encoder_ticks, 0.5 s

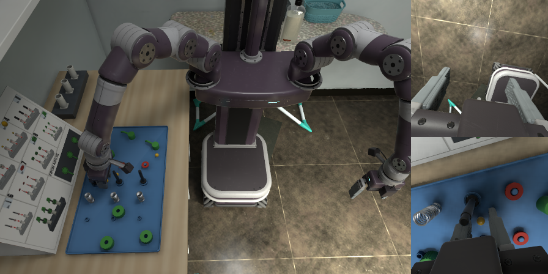R joints 38 46 7 88 -15 33 65, 430 -516 819, 0 -17 -98, -100 2 0, 31. L joints 26 43 18 89 1 30 -27, 451 371 777, 0 0 -100, 0 -100 0, 94. Torso joints 631. Base. Camera 839 -182 1633, -59 0 -81, -1 100 1
2480,2575,2126,3045,1883,2429,2787,31,2344,2532,2256,3065,2057,2386,1744,94,631,0,0,2048

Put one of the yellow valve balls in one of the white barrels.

2479,2577,2125,3043,1881,2432,2787,10,2344,2532,2256,3065,2056,2386,1744,94,631,0,0,2048
